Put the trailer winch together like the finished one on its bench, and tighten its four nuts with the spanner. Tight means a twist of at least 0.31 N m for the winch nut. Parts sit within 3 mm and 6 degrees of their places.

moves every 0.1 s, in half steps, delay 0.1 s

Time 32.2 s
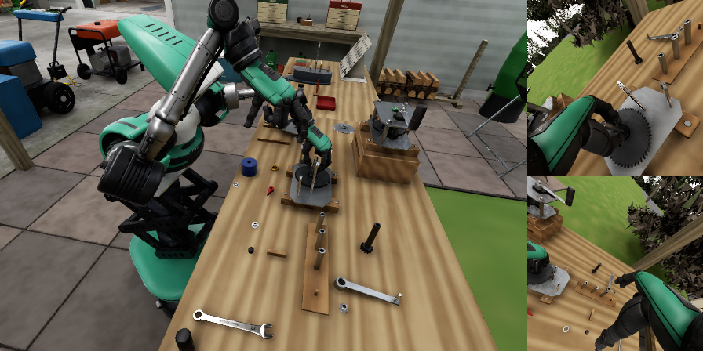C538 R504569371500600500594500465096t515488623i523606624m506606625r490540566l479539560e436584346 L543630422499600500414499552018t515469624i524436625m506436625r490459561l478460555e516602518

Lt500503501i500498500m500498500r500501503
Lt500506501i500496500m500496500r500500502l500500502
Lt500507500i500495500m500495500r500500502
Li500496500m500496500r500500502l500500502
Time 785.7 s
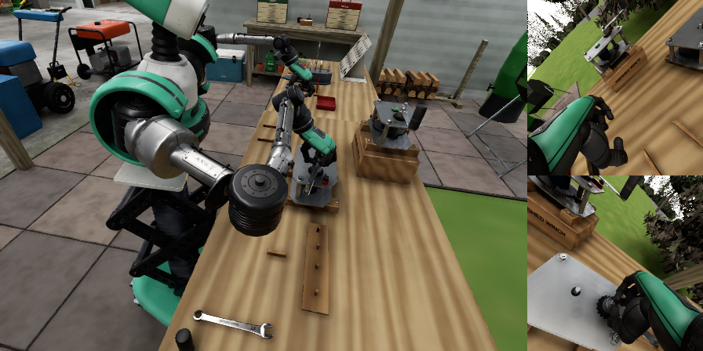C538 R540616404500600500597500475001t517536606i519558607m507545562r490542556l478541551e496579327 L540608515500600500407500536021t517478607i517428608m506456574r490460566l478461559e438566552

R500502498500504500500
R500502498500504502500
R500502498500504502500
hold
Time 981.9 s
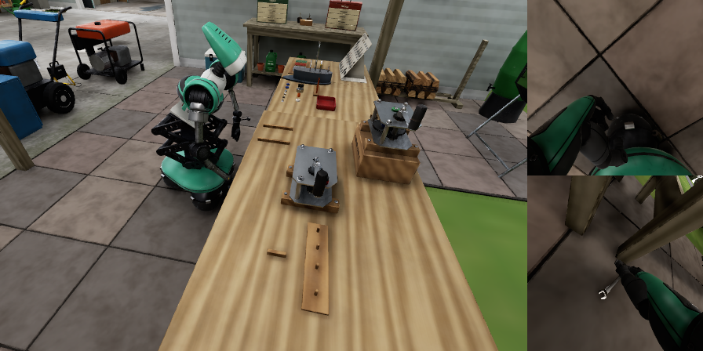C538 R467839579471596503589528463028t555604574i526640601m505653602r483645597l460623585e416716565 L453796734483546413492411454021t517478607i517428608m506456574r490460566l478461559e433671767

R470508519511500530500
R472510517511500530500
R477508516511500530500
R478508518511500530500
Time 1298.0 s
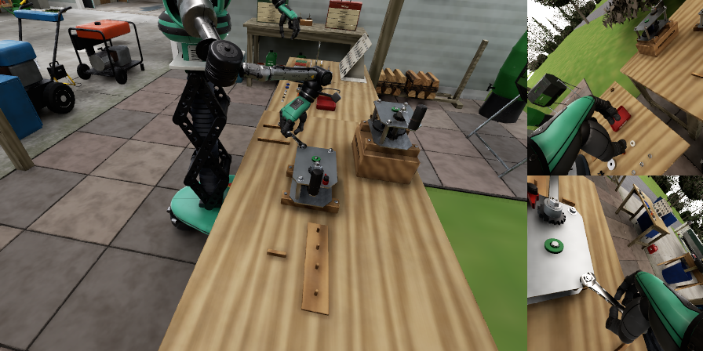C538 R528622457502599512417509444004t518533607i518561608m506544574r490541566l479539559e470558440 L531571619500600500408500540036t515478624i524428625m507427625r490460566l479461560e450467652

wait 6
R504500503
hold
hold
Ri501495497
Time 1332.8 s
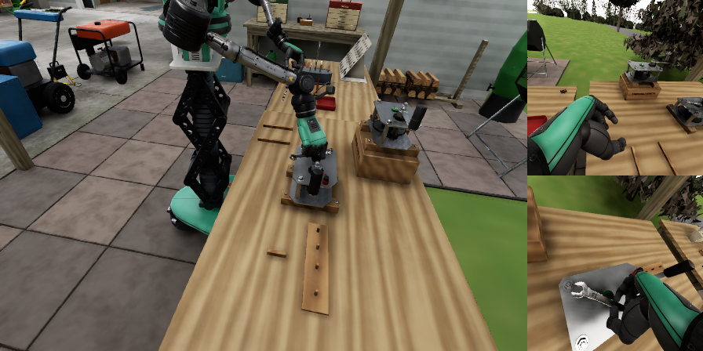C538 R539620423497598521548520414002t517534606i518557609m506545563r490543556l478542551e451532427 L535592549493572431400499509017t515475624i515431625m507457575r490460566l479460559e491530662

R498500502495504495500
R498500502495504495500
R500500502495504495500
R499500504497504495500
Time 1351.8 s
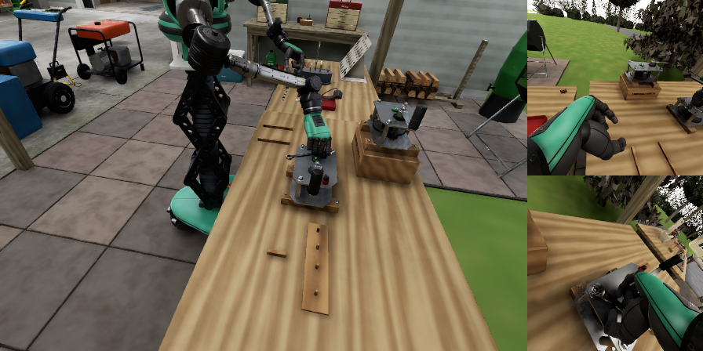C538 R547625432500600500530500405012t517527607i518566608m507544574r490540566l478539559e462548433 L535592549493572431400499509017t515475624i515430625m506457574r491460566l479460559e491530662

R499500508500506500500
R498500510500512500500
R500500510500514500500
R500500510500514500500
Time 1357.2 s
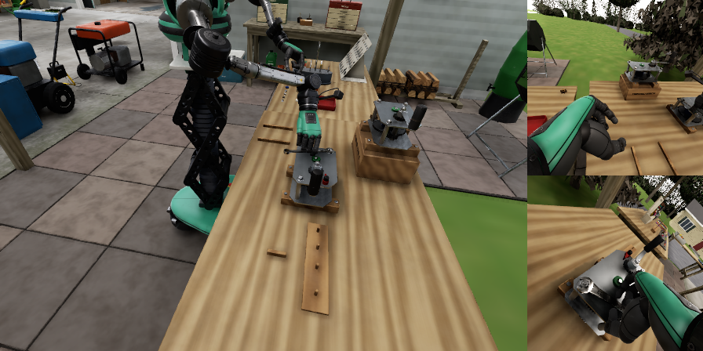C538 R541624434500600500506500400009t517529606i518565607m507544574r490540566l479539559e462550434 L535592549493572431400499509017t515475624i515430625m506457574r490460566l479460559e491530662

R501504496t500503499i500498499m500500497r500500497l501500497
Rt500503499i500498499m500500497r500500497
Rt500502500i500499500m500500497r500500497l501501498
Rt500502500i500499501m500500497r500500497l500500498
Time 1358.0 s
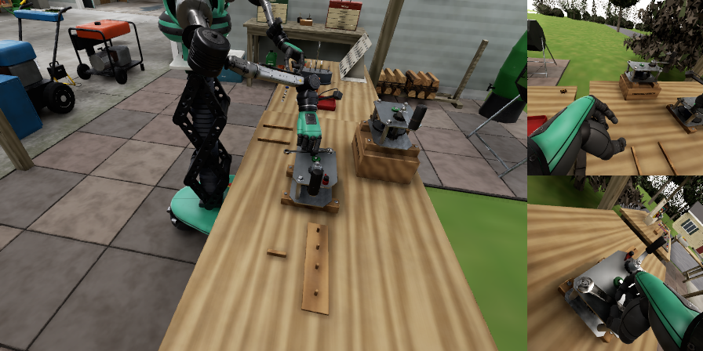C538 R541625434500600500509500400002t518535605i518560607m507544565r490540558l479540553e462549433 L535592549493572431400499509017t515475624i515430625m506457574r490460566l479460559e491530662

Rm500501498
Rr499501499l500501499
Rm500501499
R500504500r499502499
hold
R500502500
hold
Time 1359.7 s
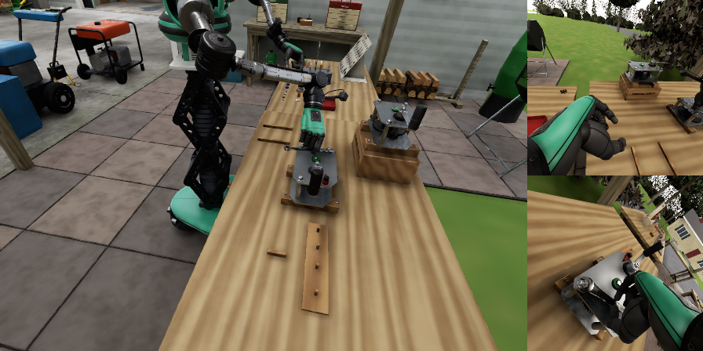C538 R541622434487599499508500400002t517535606i518559607m507544566r490542559l478541553e466551435 L535592549493572431400499509017t515475624i515430625m506457574r490460566l479460559e491530662

R502494500499500506500l500500501
Rt501503499i501498499
Ri501497498l500500499
Rt501504498m500500499r500500499
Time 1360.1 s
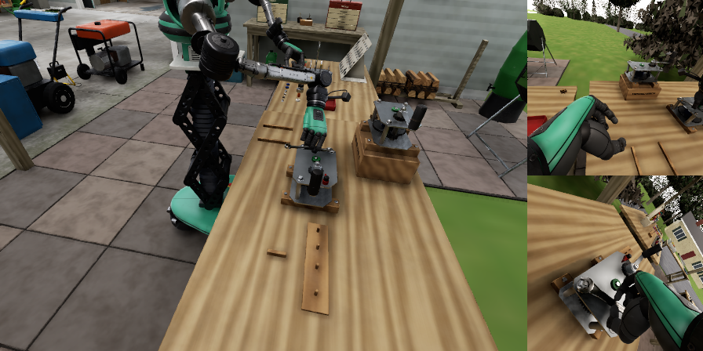C538 R541621434482598499508500400001t518535606i519560608m507544567r490542560l478540555e468552436 L535592549493572431400499509017t515475624i515430625m506457574r490460566l479460559e491530662

Ri500496498m500500498r500501498l500501498
Rt500505498m500500497r500501498
R499500504500506500500r500501498l500501498
R498500510500512500500m500501498r500501498
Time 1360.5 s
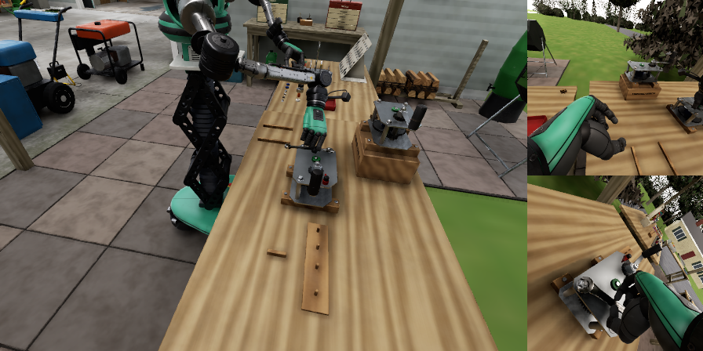C538 R541621434482598499508500400002t518535607i518559607m507544565r490542558l478541553e468552436 L535592549493572431400499509017t515475624i515430625m506457574r490460566l479460559e491530662

R500500512500516500500
R500498512498518500500
R500498512498518502500
R499500514498516502500
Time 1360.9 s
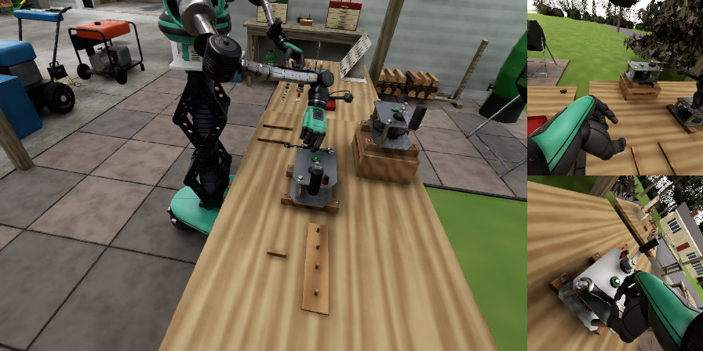C538 R541621435482598500498500400001t517536606i518560608m507545563r490543557l478542551e470554438 L535592549493572431400499509017t515475624i515430625m506457574r490460566l479460559e491530662

R499500514500516500500
R499500514500518500500
R501498514500518500500
R501500514498516500500
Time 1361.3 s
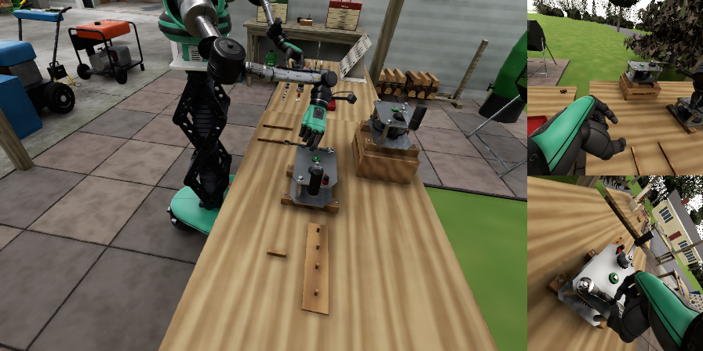C538 R541621438482598502484499401001t517536606i518561608m507545563r490543557l478542551e473557441 L535592549493572431400499509017t515475624i515430625m506457574r490460566l479460559e491530662

R502500513498516500500
R502500513498516500500
R503498515500518500500
R503498515500518500500
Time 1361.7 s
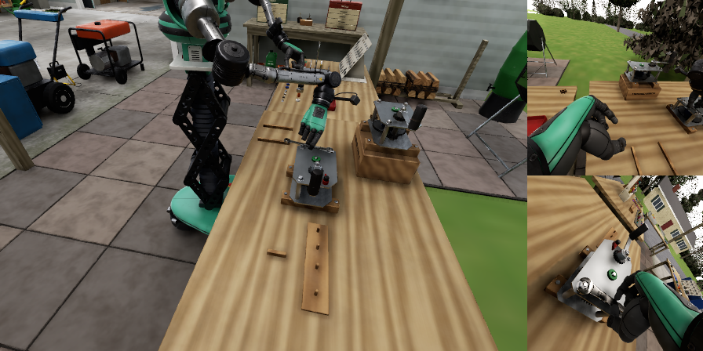C538 R541621440482598503473498404001t517536606i518561608m507545563r490543557l478542551e476558444 L535592549493572431400499509017t515475624i515430625m506457574r490460566l479460559e491530662

R503500515500516502500
R504500513498514502500t501502498i501494497m500500499r500500499
R504500511498510500500
hold
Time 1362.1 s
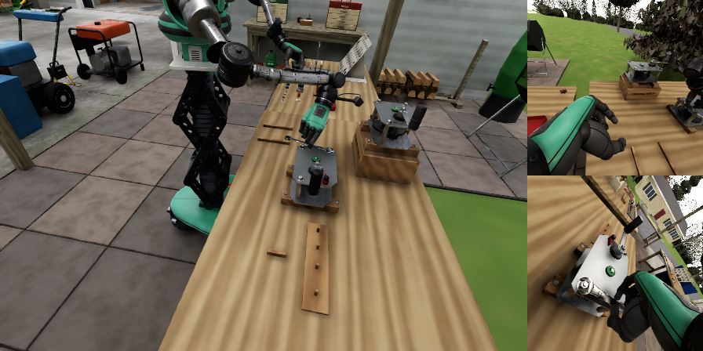C538 R542622442482598504462497407001t517537606i518561608m507545563r490543556l478542551e478560446 L535592549493572431400499509017t515475624i515430625m506457574r490460566l479460559e491530662

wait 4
Rt500502499
hold
hold
R502500509500506500500e510492502
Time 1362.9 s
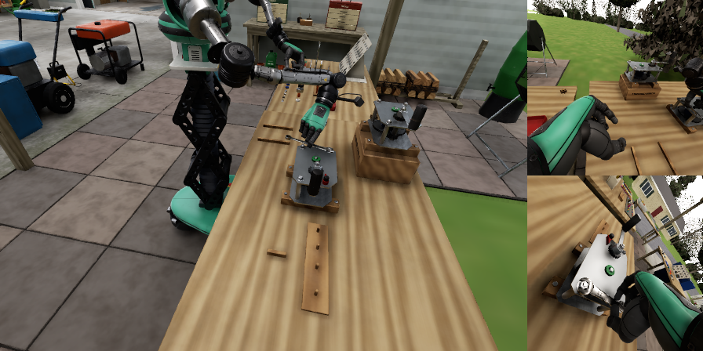C538 R542622442482598504461497408001t518537606i518561608m507545563r490543556l478542551e478560446 L535592549493572431400499509017t515475624i515430625m506457574r490460566l479460559e491530662

R504500511500514500500i501493496
R506500513500516500500e521488508
R507500516500516500500e521486508
R508498514500516500500t500502500e521484508
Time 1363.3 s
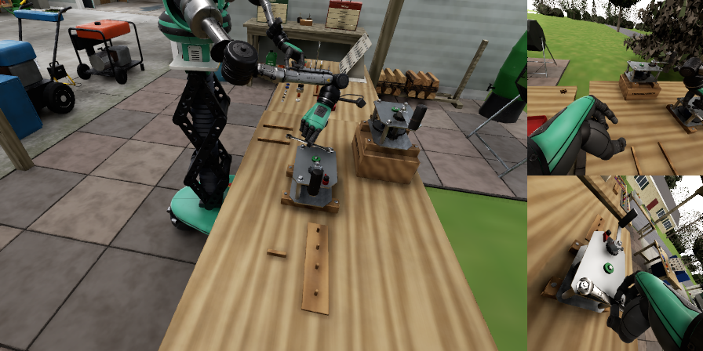C538 R542622443482598505453496412001t517536606i518561608m507545563r490543556l478542551e481559447 L535592549493572431400499509017t515475624i515430625m506457574r490460566l479460559e491530662

R508498514500516500500e521488510
R508500514500516500500
R508500514500516500500e520490512
R510500514500516500500t501502499
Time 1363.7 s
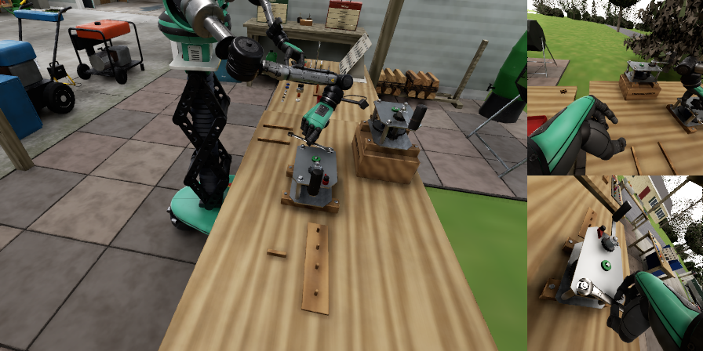C538 R543622445483598507443496418001t517536606i518561608m507545563r490543556l478542551e484556449 L534592549493572431400500509017t515475624i515430625m506457574r490460566l479460559e491530662

R510498514500516500500e520488512
R510500514500516500500
R510500512500516500500e520490512
R510500512500518500500
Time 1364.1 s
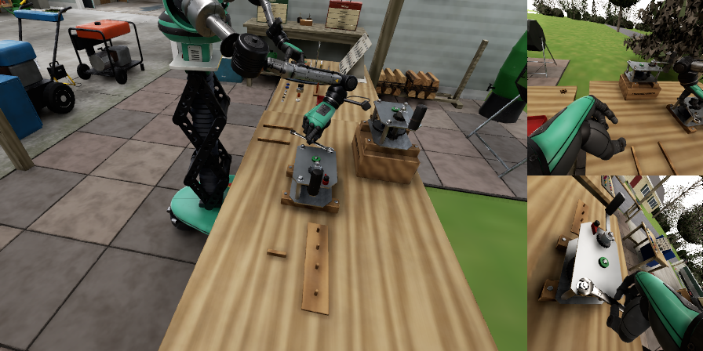C538 R545622447484598509433495426001t518536606i518561608m507545563r490543556l478542551e489554452 L534592549493572431400500509017t515475624i515430625m506457574r490460566l479460559e491530662

R510498512500516500500
Re512494510
R507498507500504500500
hold
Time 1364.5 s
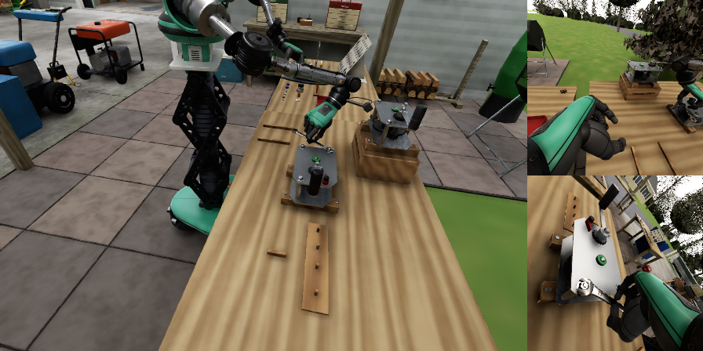C538 R545622448484598510428495431001t518536606i518561608m507545563r490543556l478542551e491553453 L534592549493572431400499509017t515475624i515430625m506457574r490460566l479460559e491530662

hold
hold
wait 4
R502500502502492498500
R500500500502486498500
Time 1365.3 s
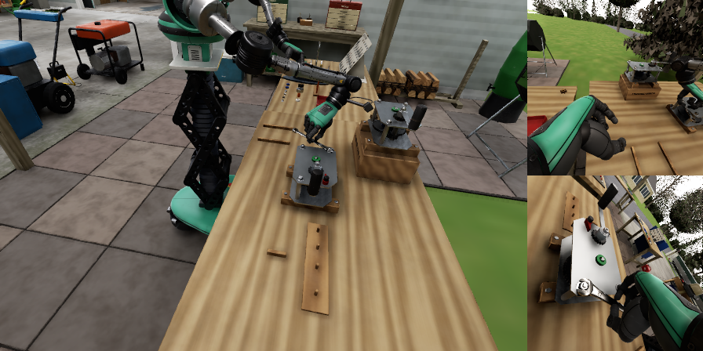C538 R545622448484598510427495432001t518537606i518561608m507545563r490543556l478542551e491553454 L534592549493572431400500509017t515475624i515430625m506457574r490460566l479460559e491530662

R496500497500484500500t500501499
R497500495500486500500
R496500497500490500500t500503498i501496499
R492500499t500503498i500500501
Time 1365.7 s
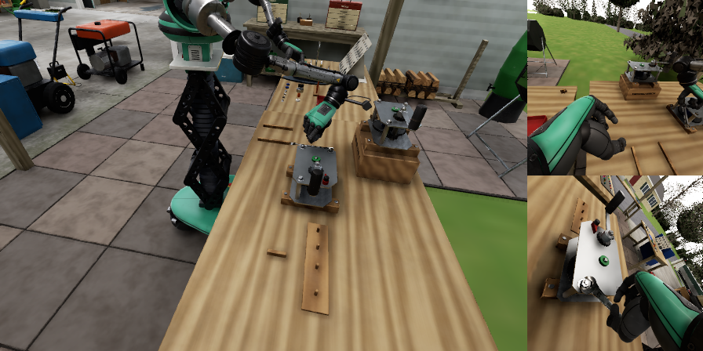C538 R545622447484598509435496424000t518537605i519555605m507545563r490543556l478542551e489552451 L535592549493572431400499509017t515475624i515430625m506457574r490460566l479460559e490530662

R500500500500500500500t499499501i499502503m500499512r500497510l501497508
Rt500501502i500498502
Rt499502502i500497502
Rt500504501i501495500
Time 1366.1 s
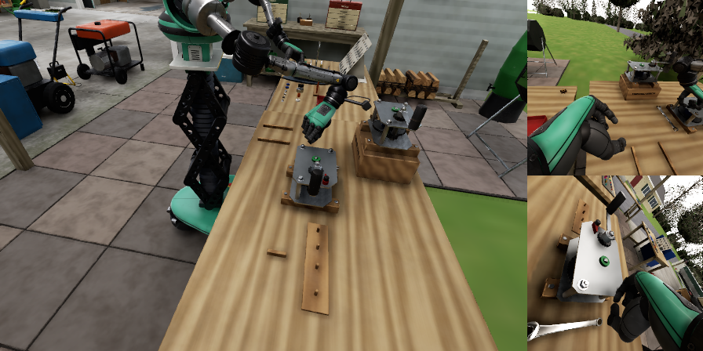C538 R545622447483598509435496424000t518539606i519554608m507544574r490540565l479539559e489552451 L535592549493572431400499509017t515475624i515430625m506457574r490460566l479460559e490530662

Rt500502500i500499500
Rt500502499i500498499
R498498502t500501499
R497498506500498498500t500500499i500500499
R496500511503496496500t500494500i499506500
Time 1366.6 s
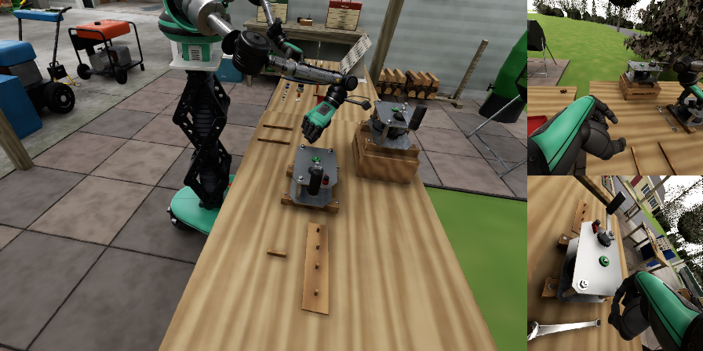C538 R545622448484598509435496424000t517540606i519553608m507544574r490540566l479539559e489552451 L535592549493572431400499509017t515475624i515430625m506457574r490460566l479460559e490530662

R494500519505494493500t500498500i500502500
R493498529506492491500t500495500i499506500
R489498537506490489500t500495501
R488500541508488487500t500494501i499506500
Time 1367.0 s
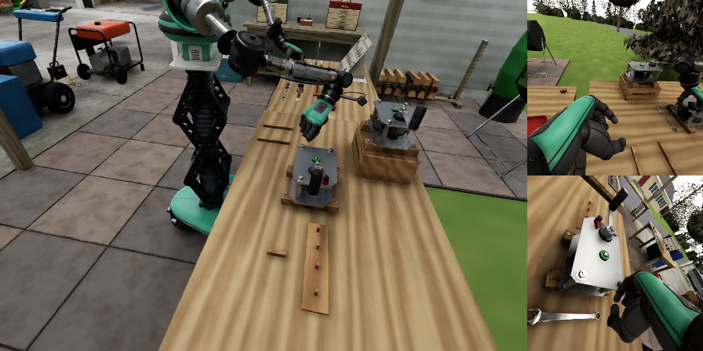C538 R543622453489599512440503420001t517535606i518559608m507544574r490540566l479539559e485552447 L535592549493572431400499509017t515475624i515430625m506457574r490460566l479460559e490530662

R488504541511488486500t500494501
R487510536511486486500t500495500i499505500
R488518532511486486500t500496500
R487524524511484484500t500496499i500505499
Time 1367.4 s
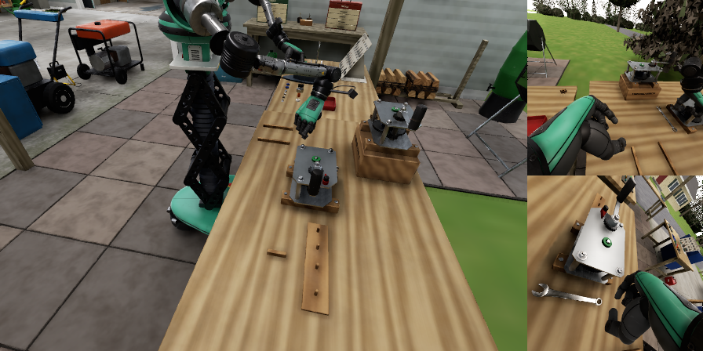C538 R541624461498598518449514415011t517528607i517565608m507544574r490540566l479539559e480552443 L535592549493572431400499509017t515475624i515430625m506457574r490460566l479460559e490530662

R488528520511484484500t500495500i500503500
R487530516509484483500t499495500i499505500
R489532514509486483500t499495500i499503500
R490536510508488487500t499495500i499506500
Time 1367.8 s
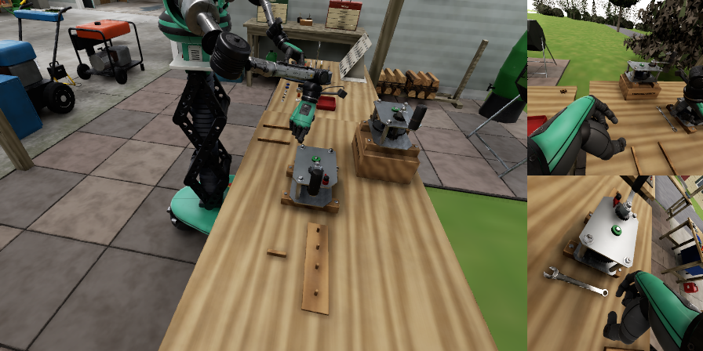C538 R539630465507597525461526412019t516522607i517570608m507544574r490540566l479539559e473552439 L535592549493572431400499509017t515475624i515430625m506457574r490460566l479460559e490530662

R493538507508490489500t499491502i499510502
R494540501505494493500t498489509i498513509
R496542497t499491508
R499538496
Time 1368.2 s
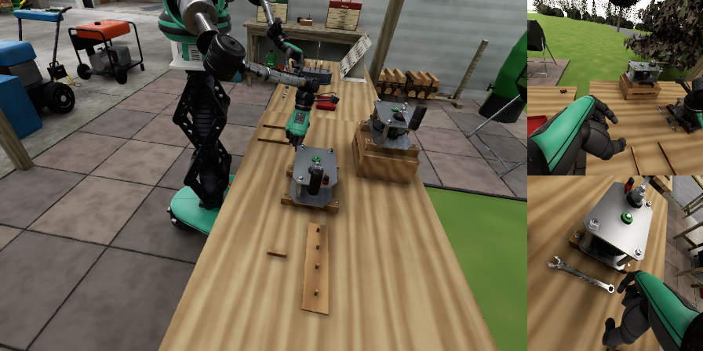C538 R538638466511595529466531411038t515511614i515584616m507544574r490540566l479539559e471554439 L535592549493572431400499509017t515475624i515430625m506457574r490460566l479460559e490530662

R499530496t499498502
R499520496t500499500
R498514498e504498501
hold
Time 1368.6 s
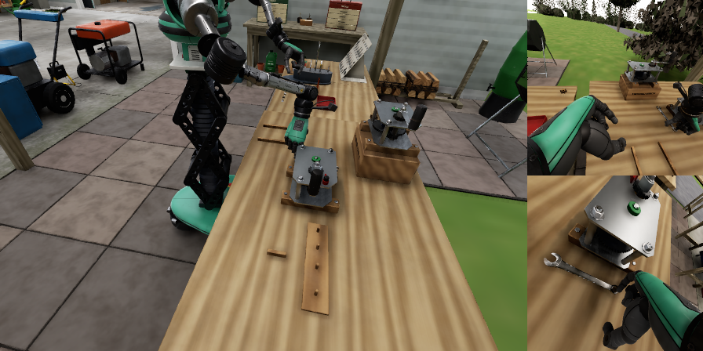C538 R538643465511595529466531411040t515509616i515584617m507544574r490540566l479539559e471556440 L535592549493572431400499509017t515475624i515430625m506457574r490460566l479460559e490530662

hold
hold
R500500500
R500504500
R500508500
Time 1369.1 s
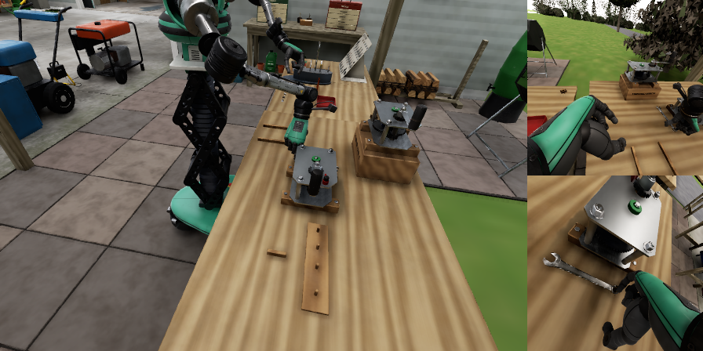C538 R538644465511595529466531411040t515509615i515584617m507544574r490540566l479539559e472555440 L535592549493572431400499509017t515475624i515430625m506457574r490460566l479460559e491530662

R500510500
R500510500
R500508500
R500498500
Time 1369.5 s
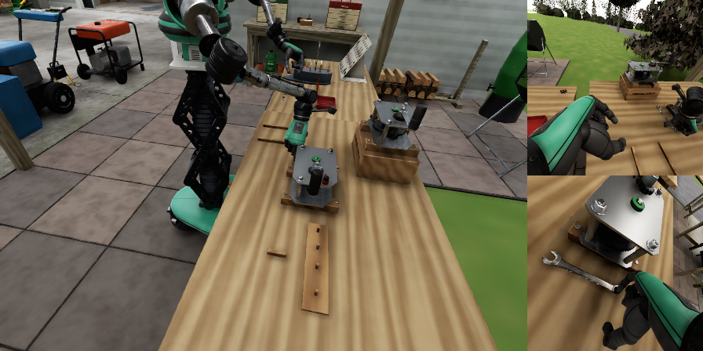C538 R538645465511595529466531411040t515509615i515584616m507544574r490540566l479539559e472556440 L535592549493572431400499509017t515475624i515430625m506457574r490460566l479460559e491530662

hold
hold
R500500500
hold
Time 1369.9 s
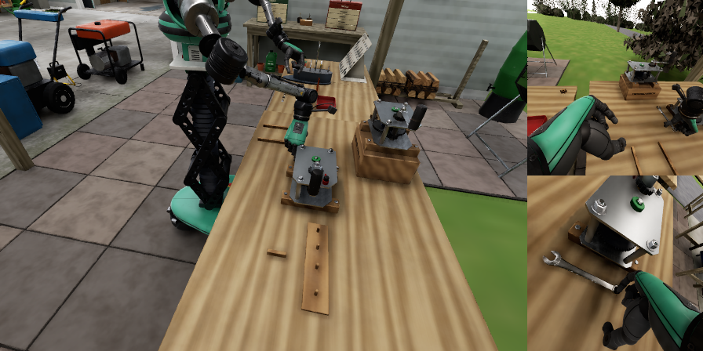C538 R538645465511595529466531411040t515509615i515584617m507544574r490540566l479539559e472556440 L535592549493572431400499509017t515475624i515430625m506457574r490460566l479460559e491530662

hold
R502500498
R502502498
R502504498
R500504500
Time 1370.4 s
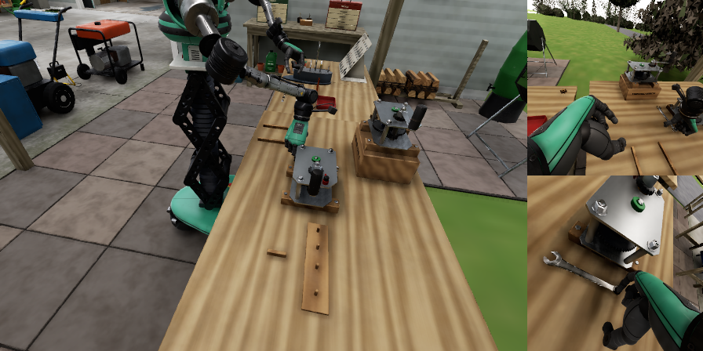C538 R538645465511595529466531411040t515509615i515584617m507544574r490540566l479539559e472556441 L535592549493572431400499509017t515475624i515430625m506457574r490460566l479460559e491530662

R497502504
R495500505
R492500509
R490502512
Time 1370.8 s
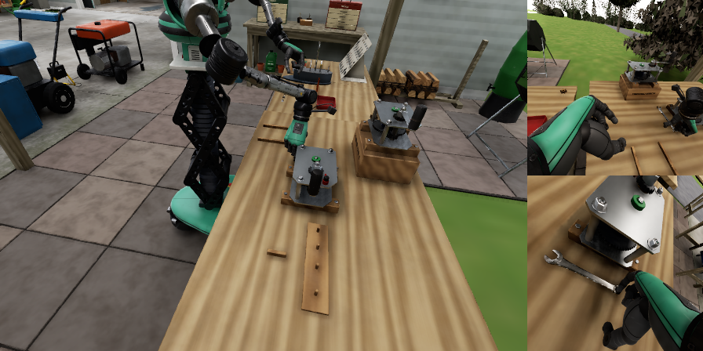C538 R538646466511595529466531411040t515509615i515584617m507544574r490540566l479539559e472556441 L535592549493572431400499509017t515475624i515430625m506457574r490460566l479460559e491530662

R487500516
R482500519
R480500521
R480500523
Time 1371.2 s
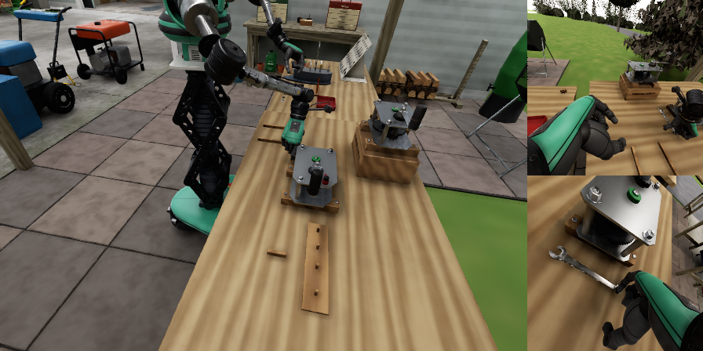C538 R535646469511595529466531411040t515509615i515584617m507544574r490540566l479539559e472556440 L535592549493572431400499509017t515475624i515430625m506457574r490460566l479460559e491530662

R480500523
R480500523i501500499
R480500521
R482500521
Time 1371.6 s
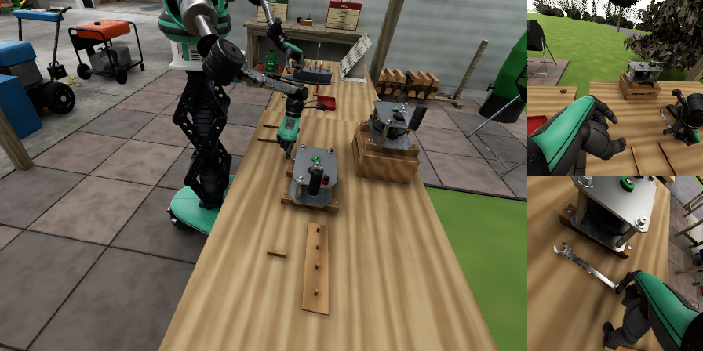C538 R530646474511595529466531411040t515509615i516584616m507544574r490540566l479539559e470557440 L535592549493572431400499509017t515475624i515430625m506457574r490460566l479460559e491530662

R482500521i499500500
R484500519i499500501
R487500516
R490498510
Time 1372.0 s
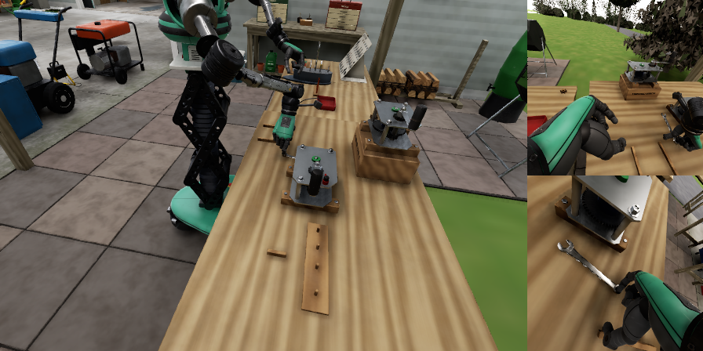C538 R527646477511595529466531411040t515509615i515584616m507544574r490540566l479539559e470557440 L535592549493572431400499509017t515475624i515430625m506457574r490460566l479460559e491530662

R495492505
R498486502t500501500
R502486500t500501499i500499499
R507492497t500503496i500497496
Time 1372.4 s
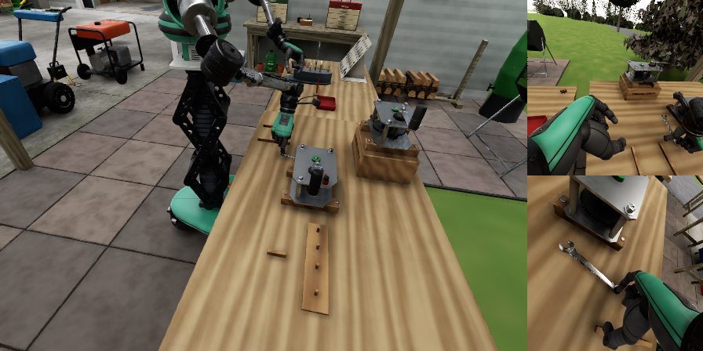C538 R526644478511595529466531411040t515509615i515584617m507544574r490540566l479539559e469557439 L535592549493572431400499509017t515475624i515430625m506457574r490460566l479460559e491530662

R511494494498500502500t500503500i500498500m500500499
R514494488495500503500t500505500i500496500m500500497r500500498l500501498
R518496481489502504500t501504494i501496493m499500500r500500501l500500501
R521498475484504507500t501505492i501495492r500500501l500500501
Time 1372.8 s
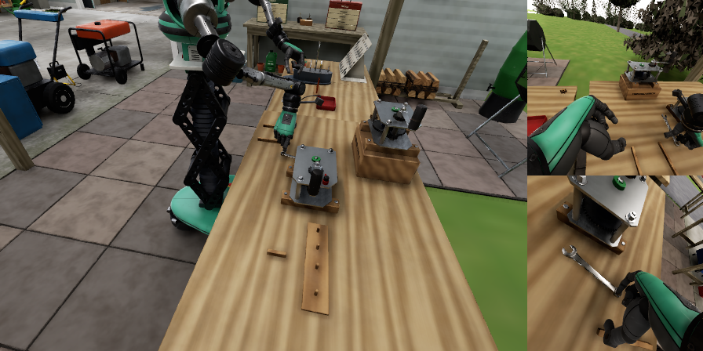C538 R529643476510596525465527410031t515515612i515578613m506544573r490540565l479539558e471557440 L535592549493572431400499509017t515475624i515430625m506457574r490460566l479460559e491530662

R522502471480506509500t501504497i501498498
R524504470478506508500t500502499i500499499m500500499r500500499l500500499
R524508470480506507500t500501499i500498499m501500500r500501500l501500500
R526510470485504505500t501506498i501493498r500501500
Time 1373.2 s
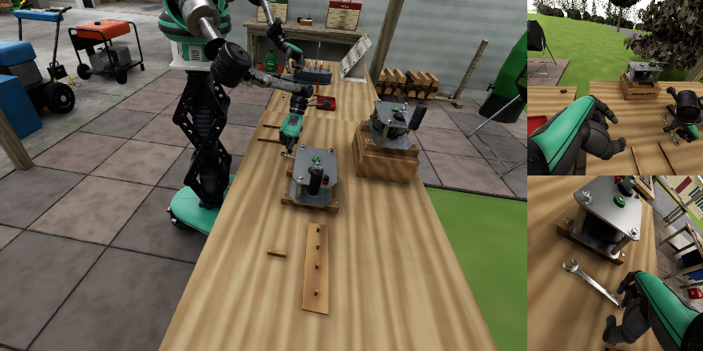C538 R533644470505599513461514409026t516518608i516576609m506544573r490540566l479539559e475559444 L535592549493572431400499509017t515475624i515430625m506457574r490460566l479460559e491530662

R524514470487504506500t501504499r500500501l500500501
R523514472487504504500i501495500
R520512477489502504500t500501500i500495500
R515510482491502502500i500496500
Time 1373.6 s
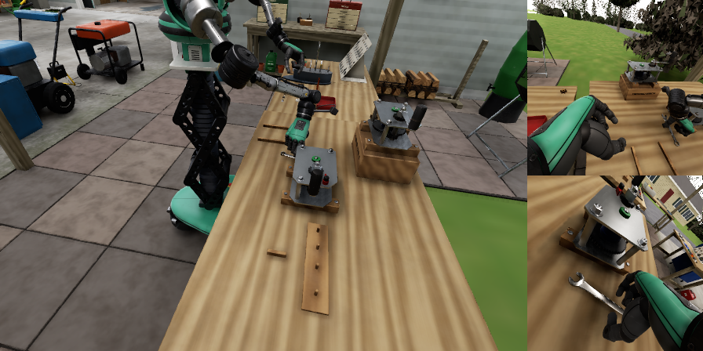C538 R538647463501600503458503409018t517523606i517568608m507544574r490540567l479539560e481562450 L535592549493572431400499509017t515475624i515430625m506457574r490460566l479460559e491530662

R510506490t500503500
R507504493496502501500t500504500i500499500
Rt501504500
Rt500501499i500497499r500500499l500500499
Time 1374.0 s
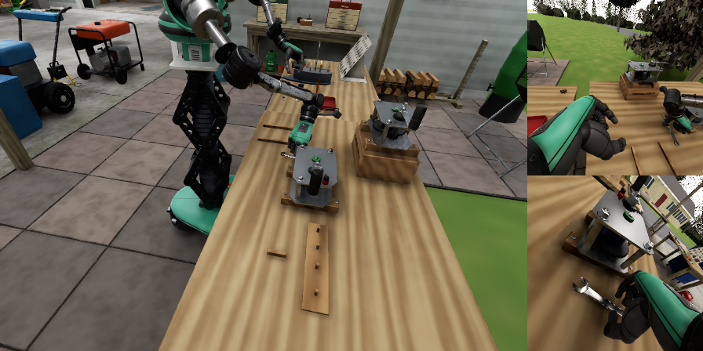C538 R540648461500600500457500410013t517527606i517566608m507544574r490540567l479539560e483563452 L535592549493572431400499509017t515475624i515430625m506457574r490460566l479460559e491530662

Rt500501500i500499500
Ri500499500
Ri500501500
R500504500i500501500
R500506498l500500501e504496501
R500510498
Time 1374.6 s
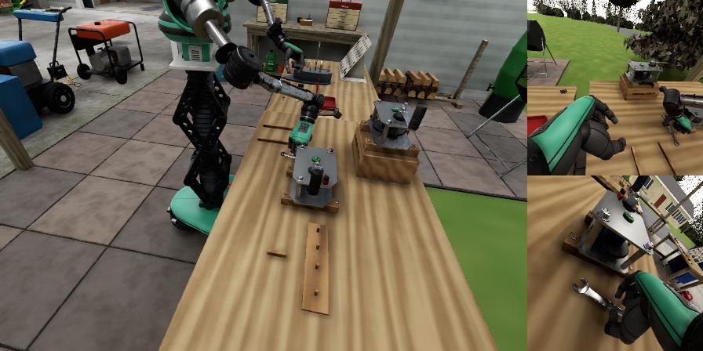C538 R540649461500600500457500410012t517528606i518565608m507544574r490540566l478539559e483563452 L535592549493572431400499509017t515475624i515430625m506457574r490460566l479460559e491530662

R500508498
R498510500
R498510500
R498510500
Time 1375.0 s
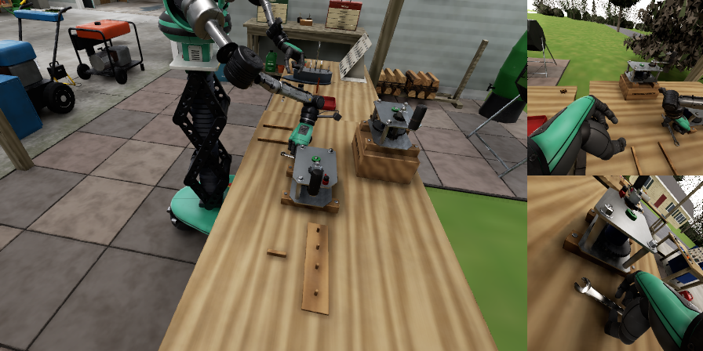C538 R540651461500600500457500410012t517528606i518565608m507544574r490540566l478539560e483564453 L535592549493572431400499509017t515475624i515430625m506457574r490460566l479460559e491530662

R500510500
R500510500
R500510500
hold
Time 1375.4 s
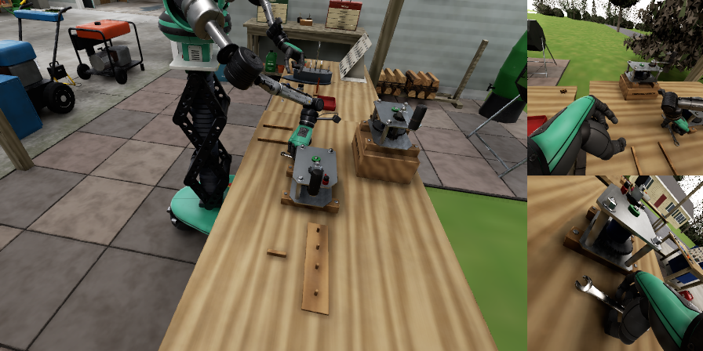C538 R540653461500600500457500410012t517528606i518565608m507544574r490540566l478539560e483564454 L535592549493572431400499509017t515475624i515430625m506457574r490460566l479460559e491530662

R500498500
Rt501501500
hold
hold
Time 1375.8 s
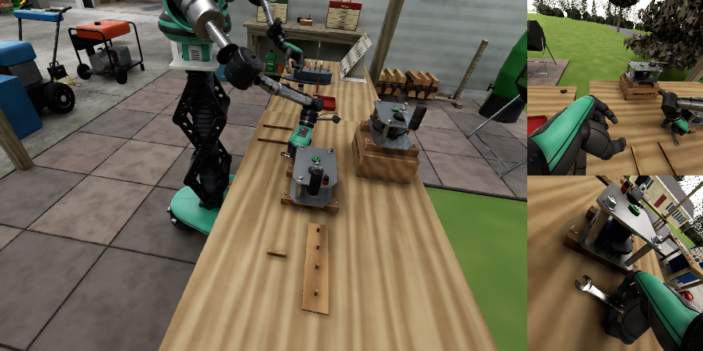C538 R540653461500600500457500410011t517528606i518565607m507544574r490540566l478539560e483564454 L535592549493572431400499509017t515475624i515430625m506457574r490460566l479460559e491530662

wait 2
Rt500504500i500496500
hold
R500500500t500504500i501495500
Ri501495500
